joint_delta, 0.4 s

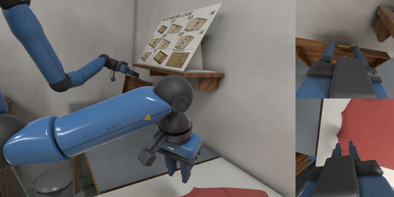R joints 3 18 95 14 -99 -41, 590 -187 138, 25 23 -94, 67 -74 -1, 28. L joints 51 22 92 39 -57 -38, 579 643 281, 89 26 -37, 28 -96 0, 62. Torso joints 705. Base. Camera 418 -553 420, 21 95 -24, 98 -20 6

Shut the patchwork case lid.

L488521456498525494500 B500500500
